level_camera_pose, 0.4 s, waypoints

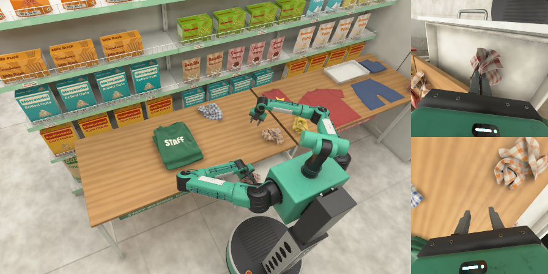R 416 1395 1283, -4 100 8, 87 7 -49, 43. L 366 1529 924, 48 85 23, -76 53 -36, 4. Base. Camera 2359, 3 77 63, 100 -4 0
R604849571496600508587507451043 L591882481548585523424553464004 B500500500

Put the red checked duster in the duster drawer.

R604849571496600507587507451043 L580893476547586522423552463000
